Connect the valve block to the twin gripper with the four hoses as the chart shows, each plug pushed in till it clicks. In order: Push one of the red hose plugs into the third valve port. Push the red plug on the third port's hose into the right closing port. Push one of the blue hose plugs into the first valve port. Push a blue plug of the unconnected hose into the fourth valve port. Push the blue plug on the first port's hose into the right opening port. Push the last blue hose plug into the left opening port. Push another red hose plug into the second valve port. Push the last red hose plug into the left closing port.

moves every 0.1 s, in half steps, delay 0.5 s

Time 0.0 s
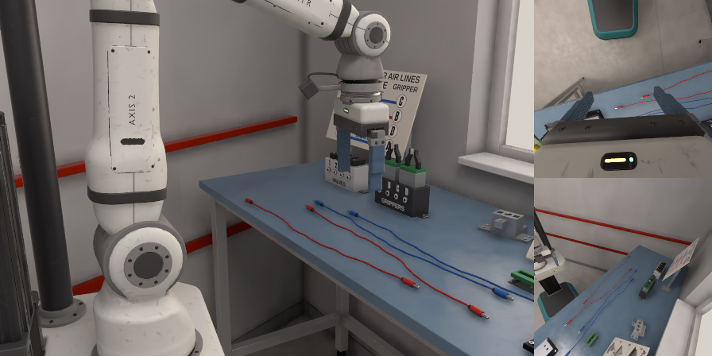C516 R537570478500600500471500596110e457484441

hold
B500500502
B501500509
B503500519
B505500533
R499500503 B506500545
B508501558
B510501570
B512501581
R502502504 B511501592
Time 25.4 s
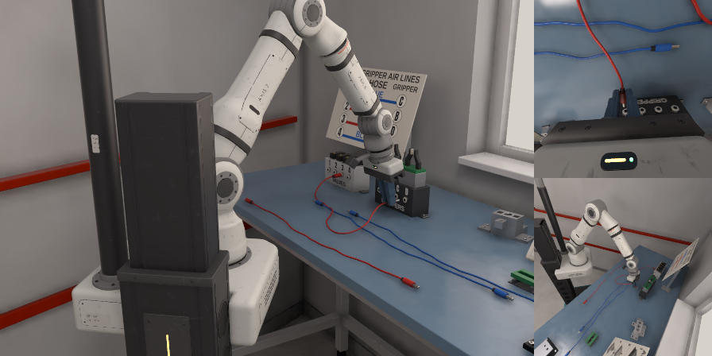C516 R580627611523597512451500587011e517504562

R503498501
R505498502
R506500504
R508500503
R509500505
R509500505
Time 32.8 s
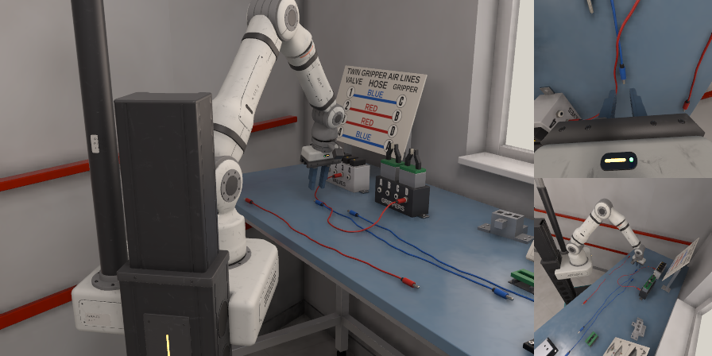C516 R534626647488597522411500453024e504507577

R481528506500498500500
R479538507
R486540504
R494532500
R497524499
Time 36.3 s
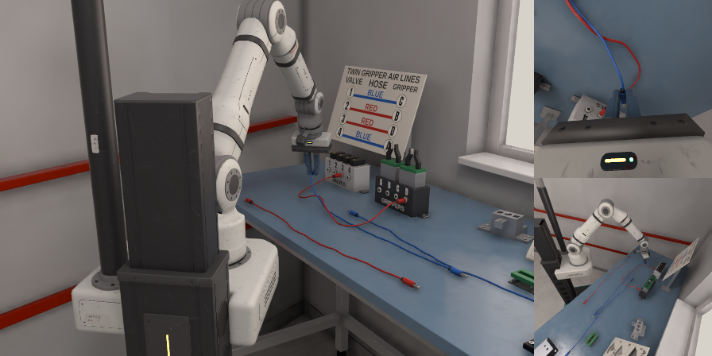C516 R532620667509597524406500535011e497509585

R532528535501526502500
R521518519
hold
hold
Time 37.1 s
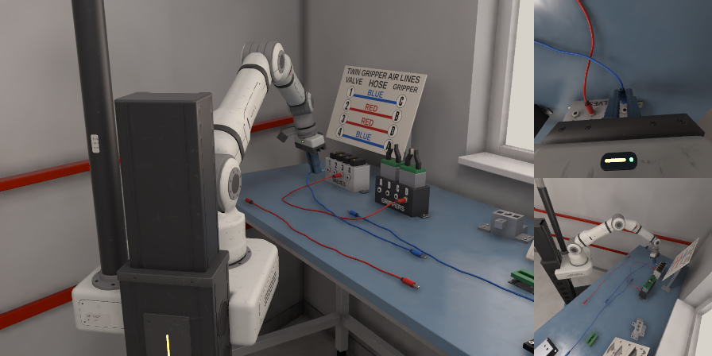C516 R538627693522597512451500587011e498533605

hold
R503500501499502498500
R503502503
R505502502
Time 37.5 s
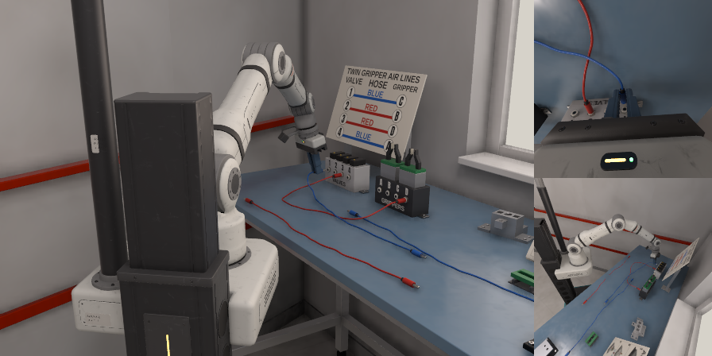C516 R538627693522597513451500587011e498533605

R505500502
R507498501
R508500503
R508500503
R508500503
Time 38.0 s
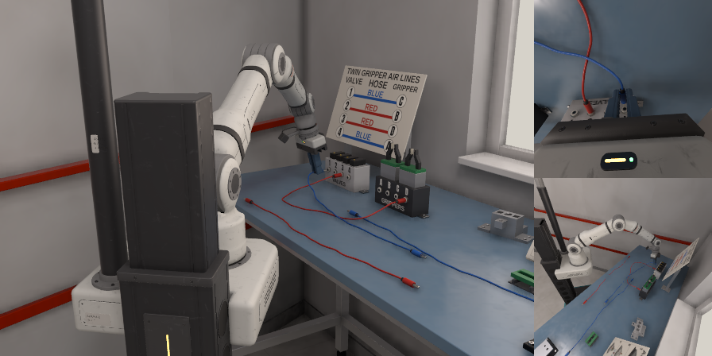C516 R539627693523597512452500588011e498534606

R506498504
R508500503
R510502504
R510502504
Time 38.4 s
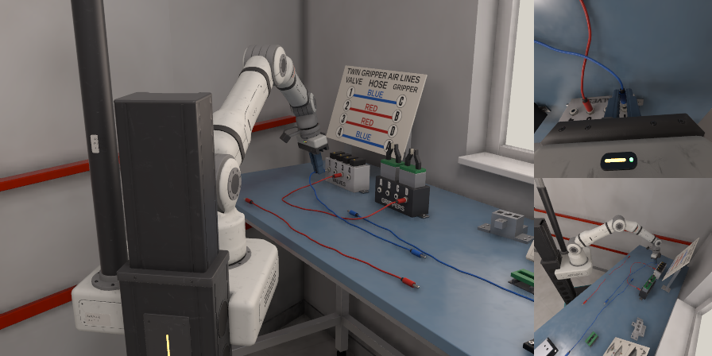C516 R540627694523597512452500588011e499534606

hold
hold
hold
R508502503
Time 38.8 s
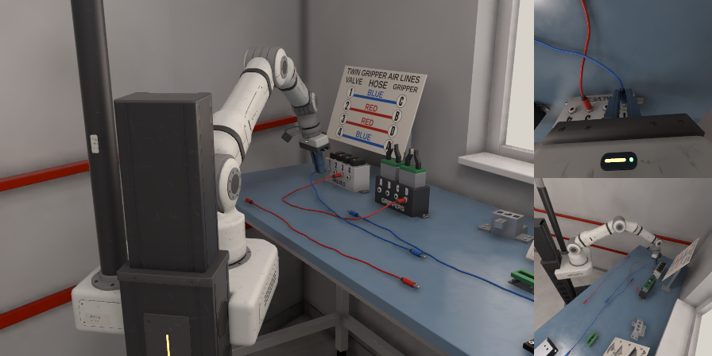C516 R541627694523597512452500588011e500536606

R511502506
R516502506
R518502508502500499500
R519502509
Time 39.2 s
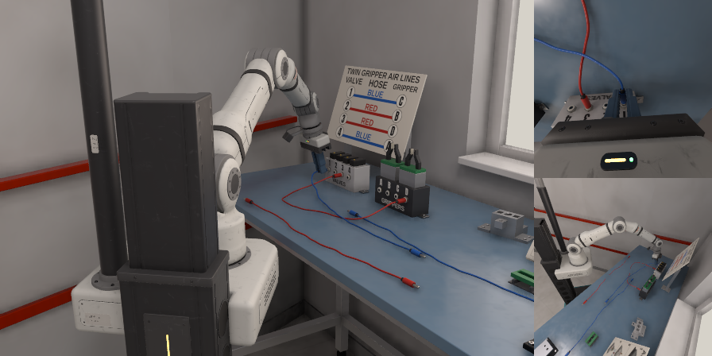C516 R542627695523597512452500588011e500536607

R522502511
hold
hold
R510502504
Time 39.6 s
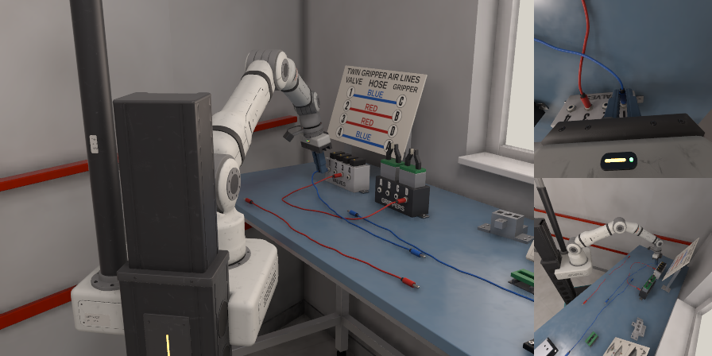C516 R542627695522597512452500588011e501538607

R507502501
R503502501
R499502498
hold
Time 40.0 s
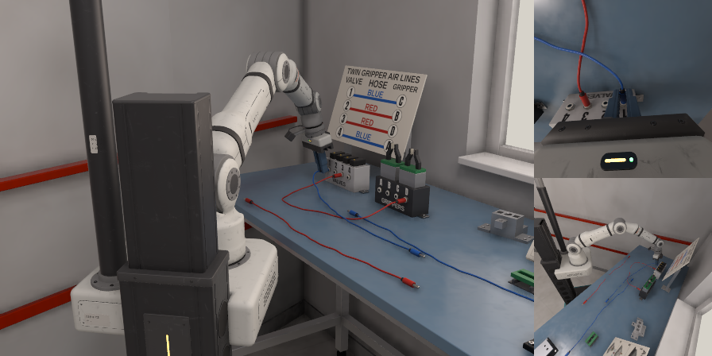C516 R543627696521597512452500588011e501539607

hold
hold
hold
R497502497
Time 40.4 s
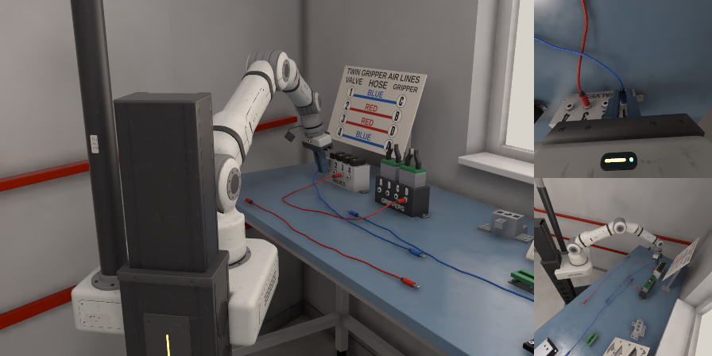C516 R543627696522597512452500588011e501538607

hold
hold
R500498500500500500500
hold
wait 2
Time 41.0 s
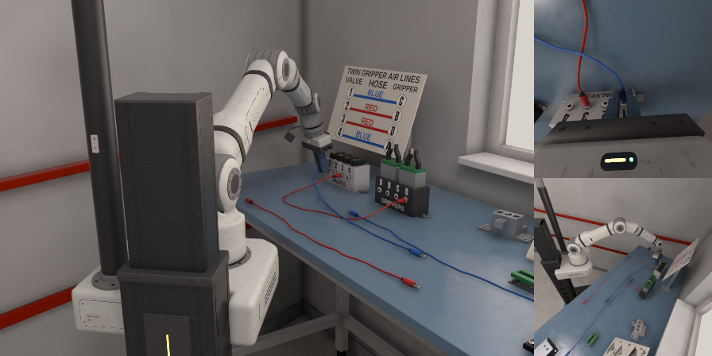C516 R543627696523596513452500588011e501537607

R500498500500500500513
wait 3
R499500498
hold
R499498498
R493484494
R484464487
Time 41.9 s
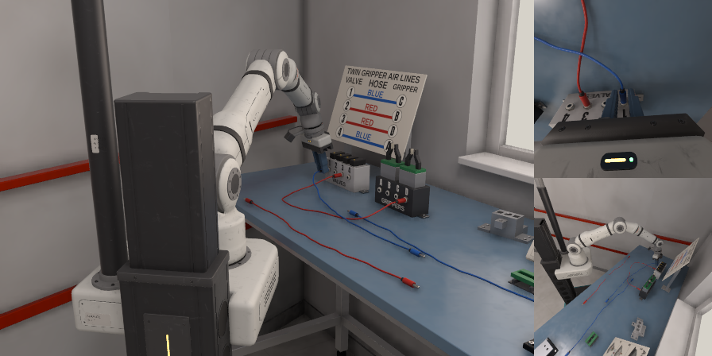C516 R543627696523596513452500588017e501537607

R483442464500486500500
R488432434498468501500
R504446405498450501500
R516470387500438500500
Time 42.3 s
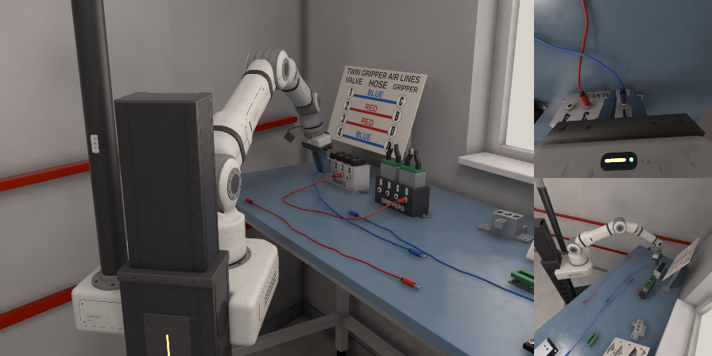C516 R543626695523596513452500588024e501537607

R528494380500432500500
R532504379500430500500
R534508378498430501500
R534510378498430501500
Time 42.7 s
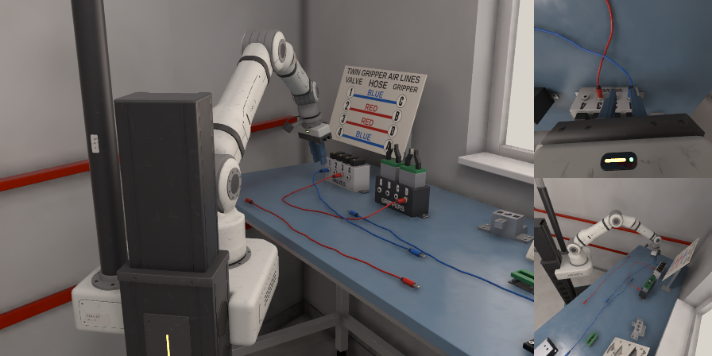C516 R540616686521597516440500580024e499525600

R534510378498430501500
R532510379500428500500
R530514379499428498500
R531518381499430498500
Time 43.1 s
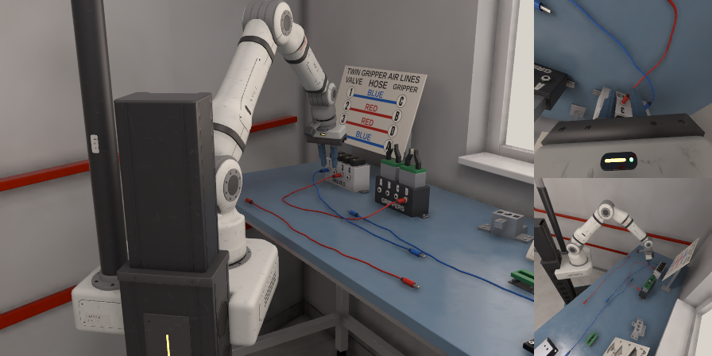C516 R546615663512596524410500544024e501509582

R526532396498436501500
R520546418498444501500
R512546450498462501500
R504534479499482498500
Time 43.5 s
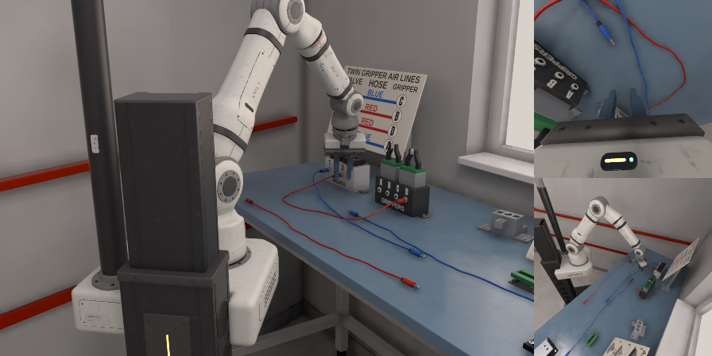C516 R553617638499596527400500496024e507503569

R500516496
hold
R500502500
hold
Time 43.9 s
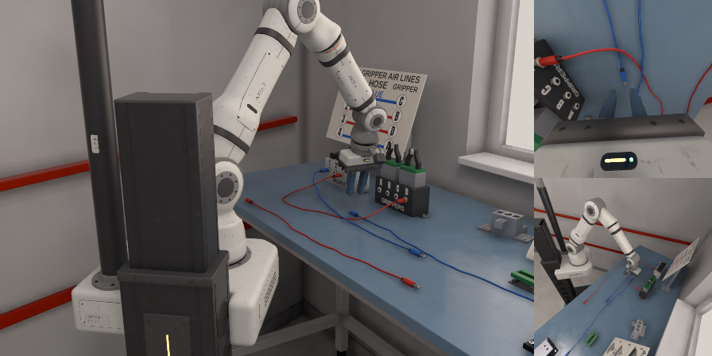C516 R558624619488596524410500456024e514502562

hold
hold
R500514500
R500530500
R498540501
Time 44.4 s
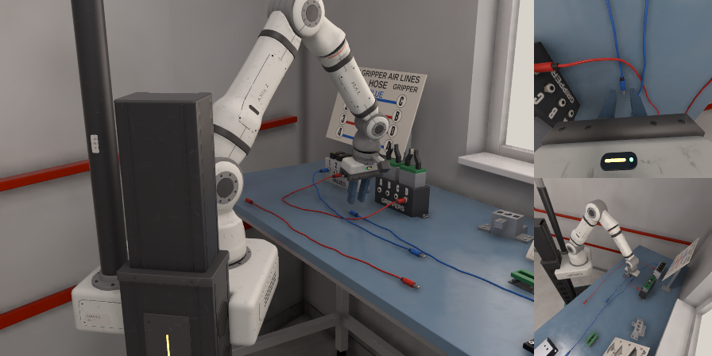C516 R558627618488597523412500452024e516504562

R499536503500498500500
R498530501
R500524500500500500476
hold
R500504500
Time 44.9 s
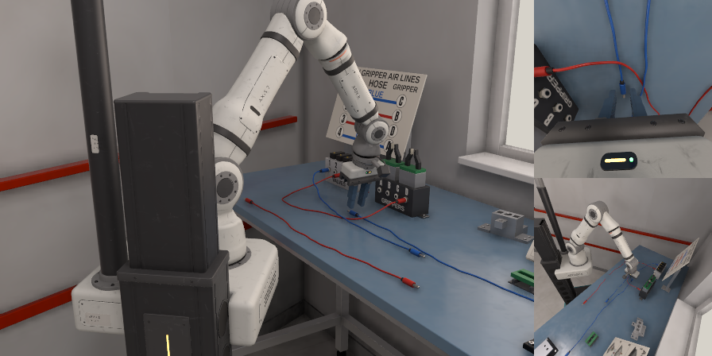C516 R558631618488597523412500453024e518506564

hold
hold
hold
R500498500
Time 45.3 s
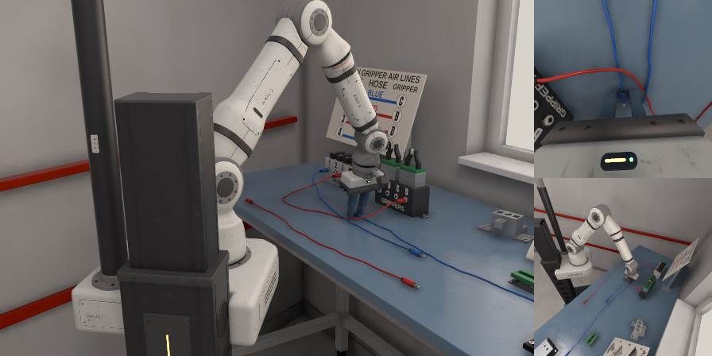C516 R558637618488597523412500452019e520509566

R500480500
R499460503500504500500
R498442512500522500500
R494438526500542500500
R488444548500558500500
R480456567500566500500
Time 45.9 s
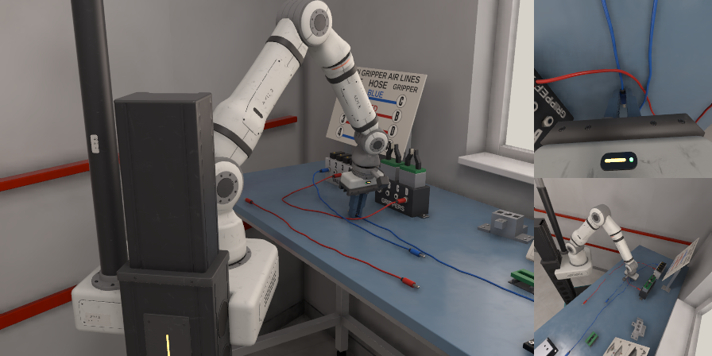C516 R558637618488597523412500452011e521509566

R475472580500570500500
R474484584500570500500
R472492585501570502500
R472496585503572501500
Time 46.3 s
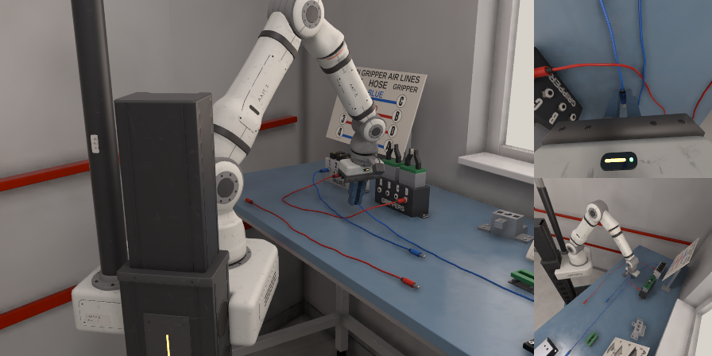C516 R558629619490597524408500461011e515504563

R472500585502572499500
R475502586500570500500
R483508585501570502500
R492514581501568502500
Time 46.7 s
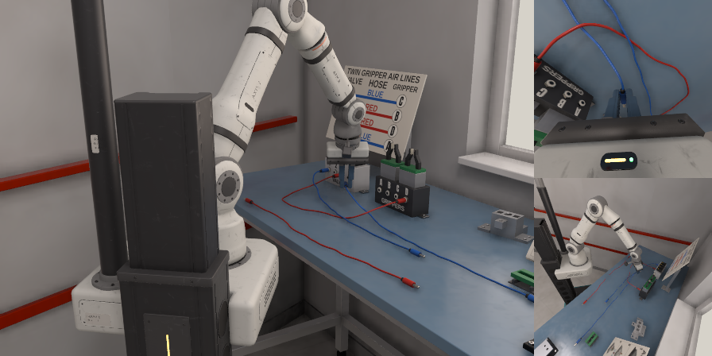C516 R553621635503597525401500511011e507502567

R510524572502560499500
R524530559502548499500
R529528538500528500500
R522518517
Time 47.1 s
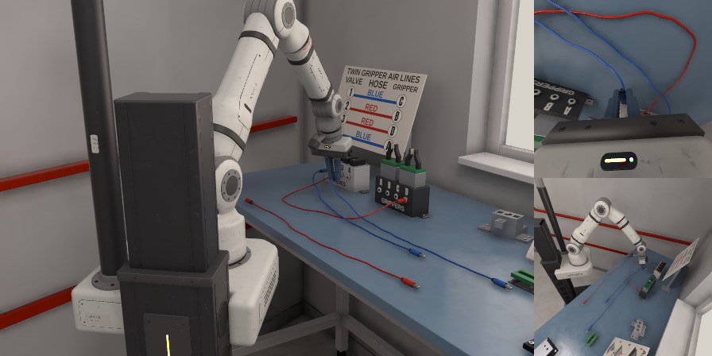C516 R547620652515597521418500557011e502506578

R510506504
hold
R500500500
hold
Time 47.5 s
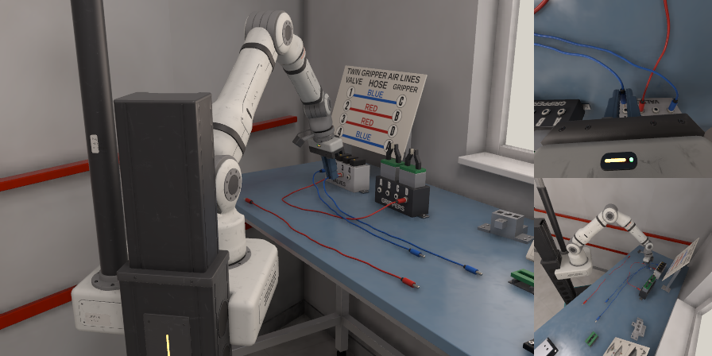C516 R548624667522597513448500585011e502516590

hold
hold
R503500501
R503500503
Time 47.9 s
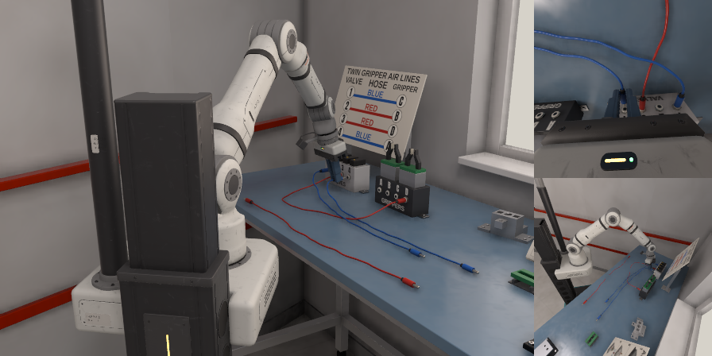C516 R551627669522597512452500588011e504520592

R503500503
R503498503
R506498504
R508500503
R508500503
R508500503
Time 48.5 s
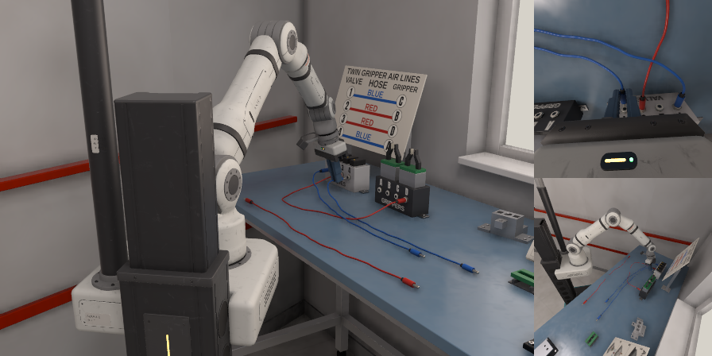C516 R552627670522597512452500587011e505520593

R508498503
R506500504
R509500505
R509500505
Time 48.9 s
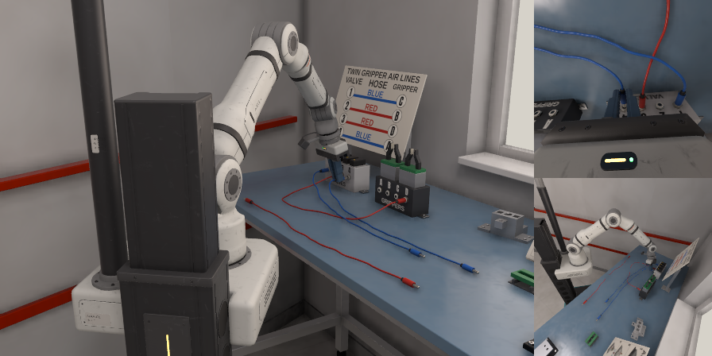C516 R553627670522597512452500587011e505521593

hold
hold
hold
R506500504
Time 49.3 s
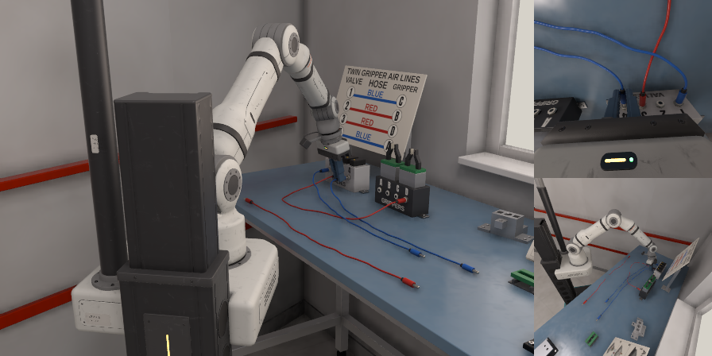C516 R554627671522597512452500587011e506522593

R511500506
R515500509
R517500510
R520500511
R520502511
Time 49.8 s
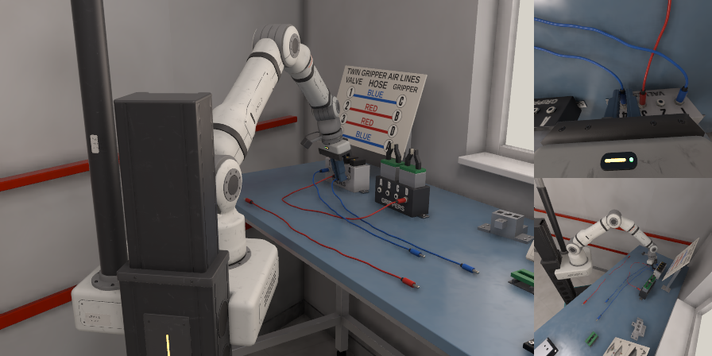C516 R555627671522597512452500587011e506522594

R516502508503500497500
hold
R509500505
R505500502
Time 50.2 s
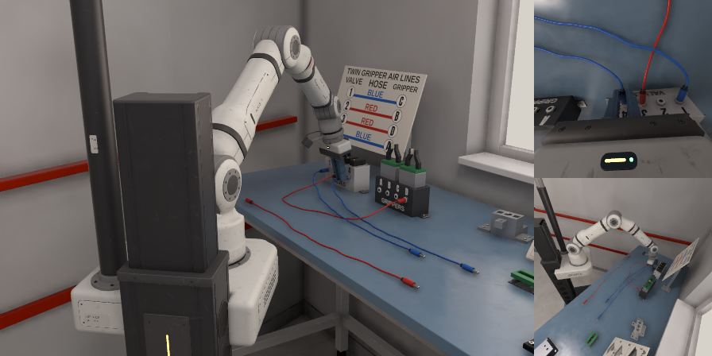C516 R555627671521597511452501588011e507523594

R503500501
R497500499
hold
hold
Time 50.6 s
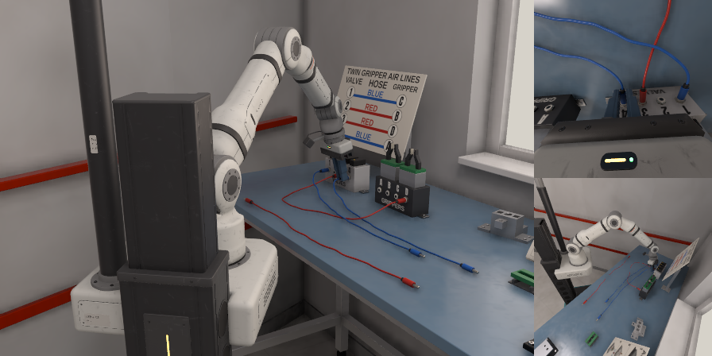C516 R556627672521597511452500588011e507524595

hold
R497500499500500500513
hold
hold
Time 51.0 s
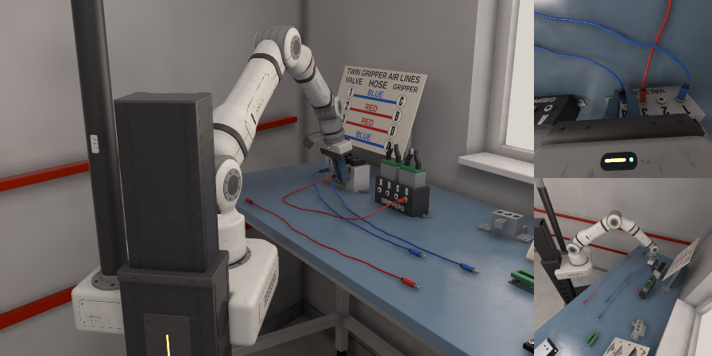C516 R556627672522597512452500588011e507523594

hold
R497488497
R489470494
R485448474500506500500
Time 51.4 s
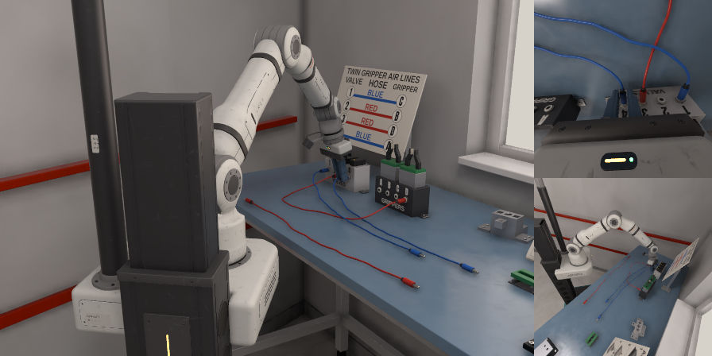C516 R556627672523597512452500588018e507523594

R486434445500516500500
R498436412500528500500
R513458386500538500500
R528484374499546503500
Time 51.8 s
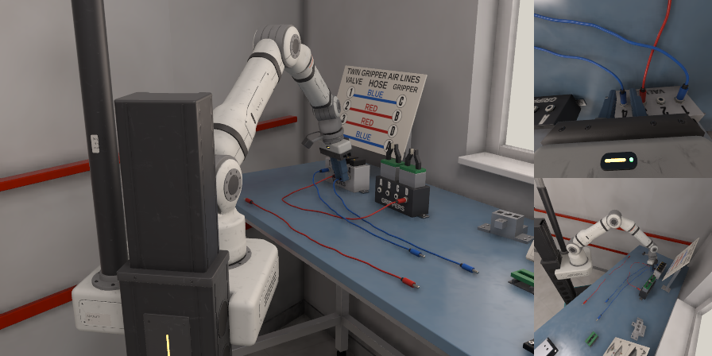C516 R556626672523597512452500588024e506522594

R533500371499548503500
R534506369498550501500
R534506369499550498500
R536506368499548498500
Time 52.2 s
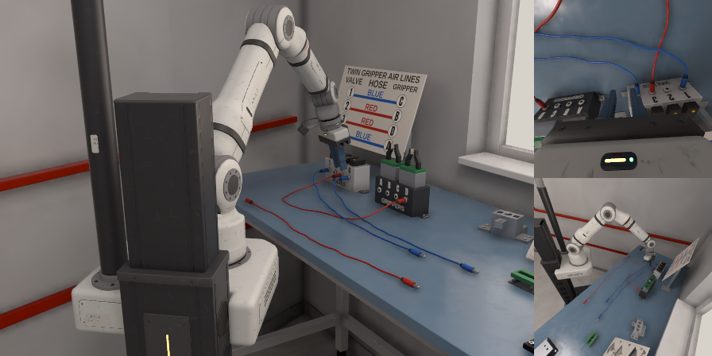C516 R554614659525596510464500593024e503512585

R536508368498548501500
R535508371498548501500
R535506371498548501500
R535506371498548501500
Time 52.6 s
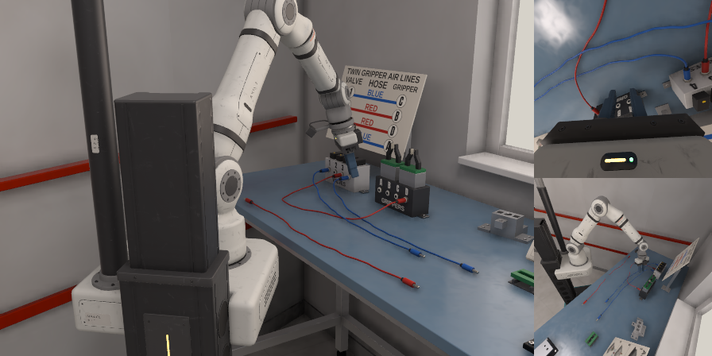C516 R560614636525597503492499600024e503503573

R534506369500548500500
R533506370500548500500
R533506370497548499500
R534508373497548499500
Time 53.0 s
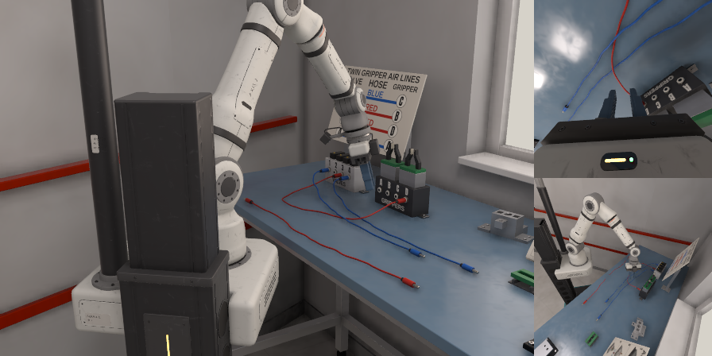C516 R568615607525597493530499596024e505499562

R533514376498548501500
R529526388498544501500
R523542408498538501500
R515546442499526498500
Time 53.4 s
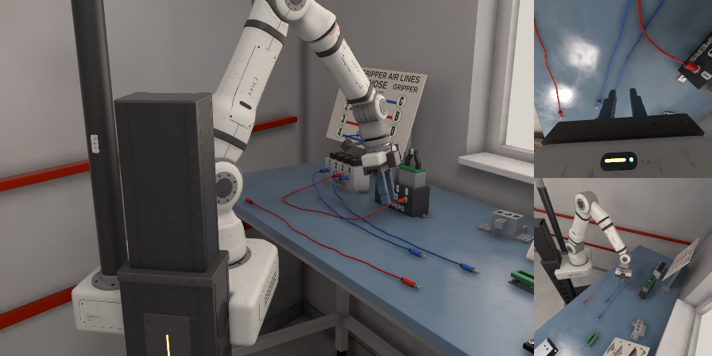C516 R575617581521597486559499580024e508496552

R508536473499514498500
R501520493
hold
R500502500
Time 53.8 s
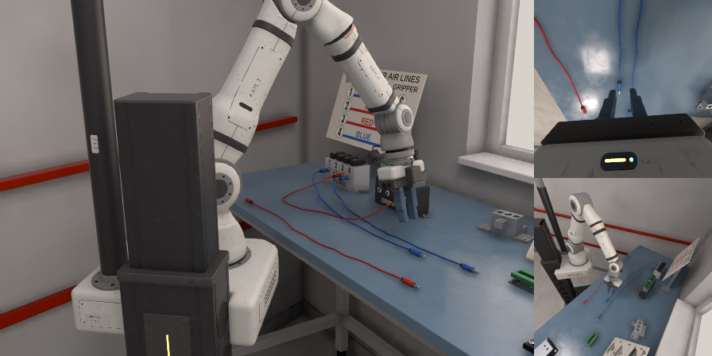C516 R581621557515597479582500558024e514496544

hold
hold
hold
R503514501
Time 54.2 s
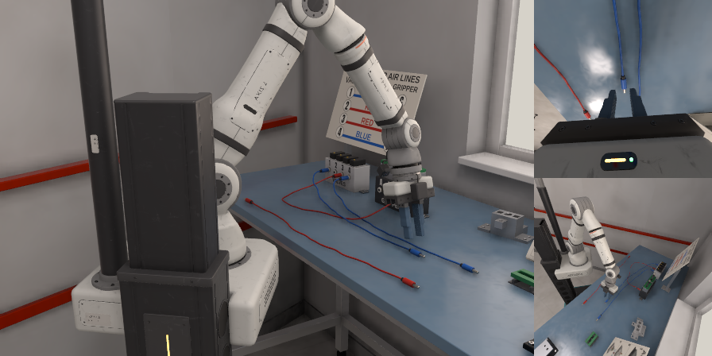C516 R583627552513597478587500550024e520499543

R503530503
R503542503
R501540502
R498532501
R500524500500500500476
R500514500
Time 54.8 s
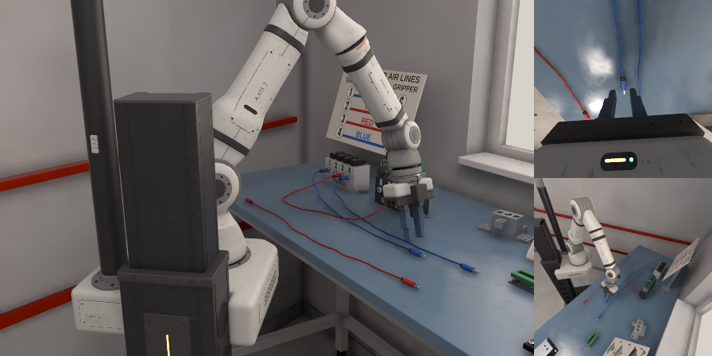C516 R583629552513597478587500550024e520500543

hold
hold
hold
hold
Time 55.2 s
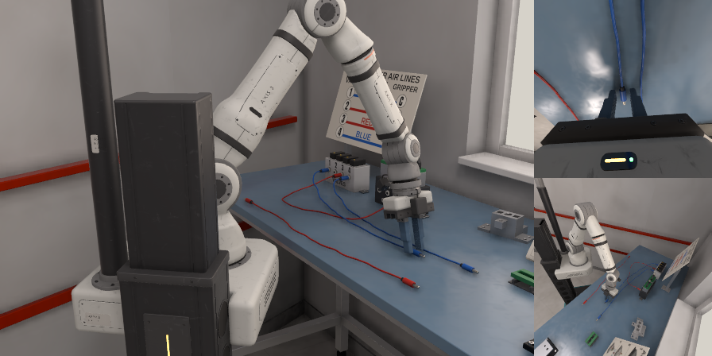C516 R583636552513597478587500550024e526504545

R500498500
R500482500
R501460502500496500500
R498438516500478500500
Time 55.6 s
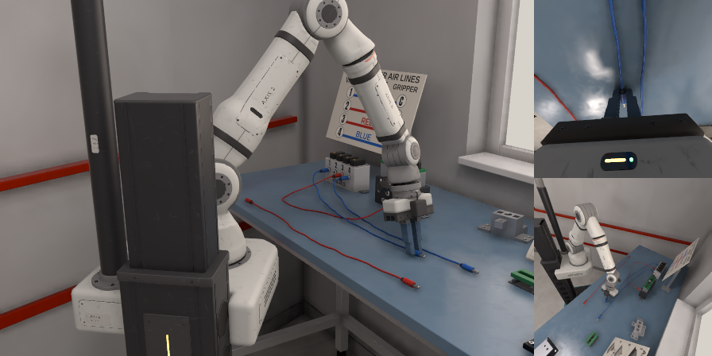C516 R583637552513597477587500550011e527505546

R496430536500458500500
R488440566500442500500
R483456589500434500500
R479476606501432502500
R479488611501430502500
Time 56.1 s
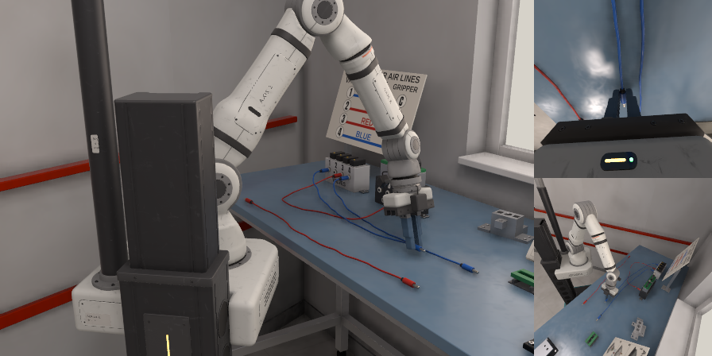C516 R583632552514597478585500552011e524503545

R478496613500430500500
R478498613502430499500
R476500614502430499500
R478502613503430501500
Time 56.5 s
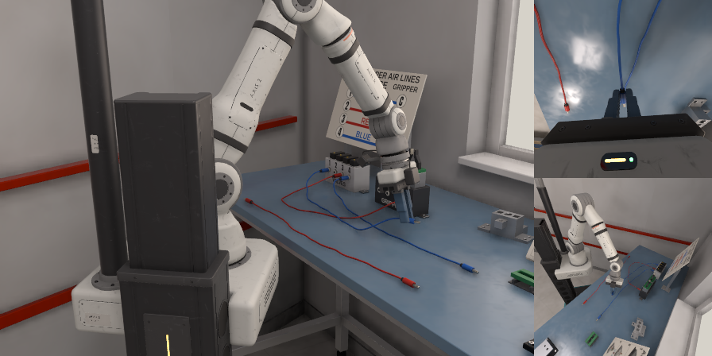C516 R580621567521596485558500582011e514497546

R483508611501432502500
R495514608501434502500
R513524594502442499500
R529532575502454499500
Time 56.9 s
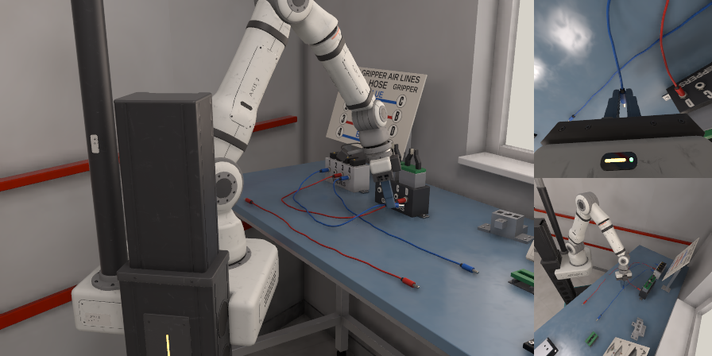C516 R575620589526597496513500599011e510497552

R530530546502474499500
R523520523
R511508506
hold
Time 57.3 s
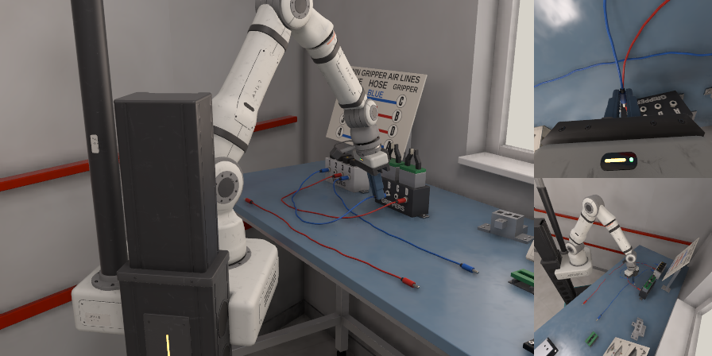C516 R573622611524597508466501594011e510500560

hold
hold
hold
hold
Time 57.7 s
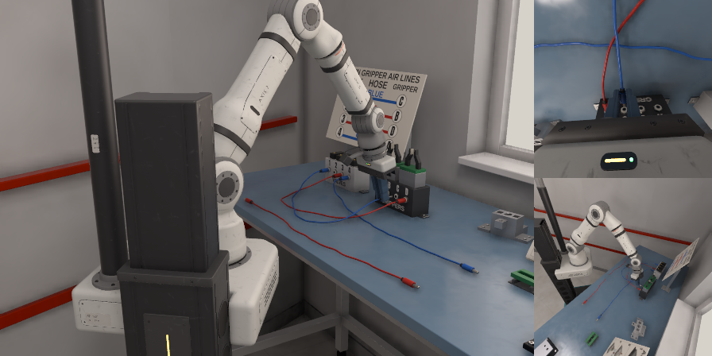C516 R578627620523597513451500587011e516506567

R503500501
R505500502
R507500501
R508500503
R506498504
R506500504
R508500503
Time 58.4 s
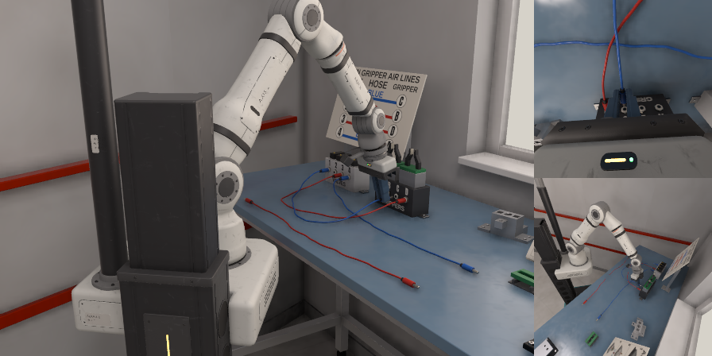C516 R578627620523596513452500587011e516507567

R508500503
R508500503
R506500504
R508498503
